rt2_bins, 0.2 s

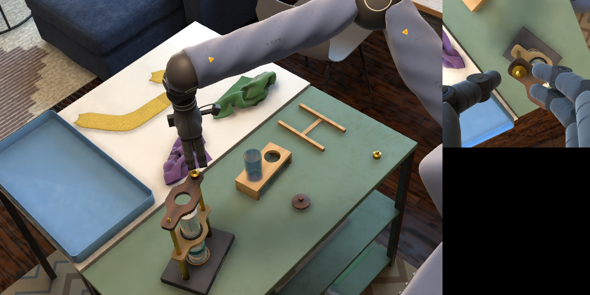R 763 177 396, 1 0 -100, -90 43 -1, 38, tips 0 -31 177, 15 29 178, -15 30 178. Camera -234 614 1576, 60 -31 -73, -56 -82 -11

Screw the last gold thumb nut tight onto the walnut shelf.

0 124 100 130 128 129 127 192 128 128 128 128 128 128 128 128 128
